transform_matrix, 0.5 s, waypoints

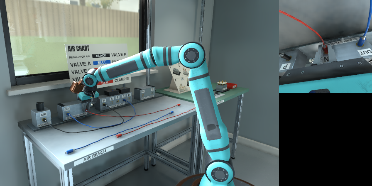R 786 301 58, 40 -3 -92, 7 100 0, 17. Camera -279 1014 483, 64 -73 -25, -75 -66 1
matrix: -0.915 0.072 0.398 0.786 0.065 0.997 -0.030 0.301 -0.399 -0.002 -0.917 0.058; gripper: 0.017

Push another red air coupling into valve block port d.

matrix: -0.915 0.071 0.398 0.785 0.065 0.997 -0.028 0.301 -0.399 0.000 -0.917 0.058; gripper: 0.026
